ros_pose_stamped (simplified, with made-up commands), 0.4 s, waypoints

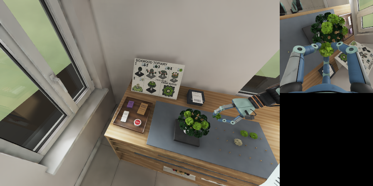R 461 -95 1034, -14 63 -76, 77 55 32, 31, tips 0 -23 146, 20 11 146, -21 12 146. Base. Head 15 48. Camera 44 231 1570, 65 17 -74, 26 -97 0
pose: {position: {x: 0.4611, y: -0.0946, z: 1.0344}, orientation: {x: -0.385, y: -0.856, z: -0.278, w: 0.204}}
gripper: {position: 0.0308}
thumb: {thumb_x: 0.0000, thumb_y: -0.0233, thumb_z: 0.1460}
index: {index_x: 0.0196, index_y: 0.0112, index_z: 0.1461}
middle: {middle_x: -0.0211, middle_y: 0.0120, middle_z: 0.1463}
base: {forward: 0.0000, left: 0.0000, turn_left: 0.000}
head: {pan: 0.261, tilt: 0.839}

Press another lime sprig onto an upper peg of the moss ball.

pose: {position: {x: 0.4546, y: -0.0669, z: 1.0189}, orientation: {x: -0.376, y: -0.848, z: -0.302, w: 0.220}}
gripper: {position: 0.0164}
thumb: {thumb_x: 0.0000, thumb_y: -0.0178, thumb_z: 0.1441}
index: {index_x: 0.0110, index_y: 0.0061, index_z: 0.1421}
middle: {middle_x: -0.0124, middle_y: 0.0069, middle_z: 0.1426}
base: {forward: -0.0001, left: 0.0000, turn_left: 0.000}
